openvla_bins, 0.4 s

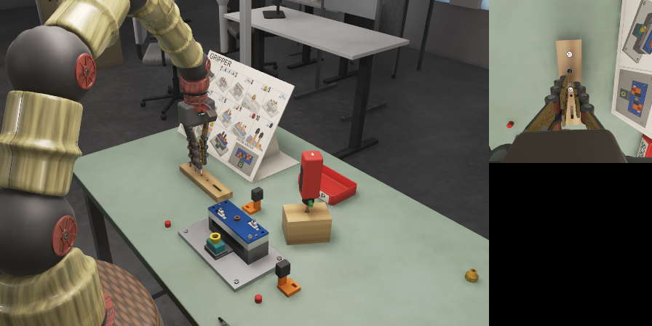R -128 -10 1322, 1 87 50, 81 -30 51, 10. Camera 735, 0 -86 -51

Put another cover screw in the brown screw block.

129 133 130 129 128 128 14
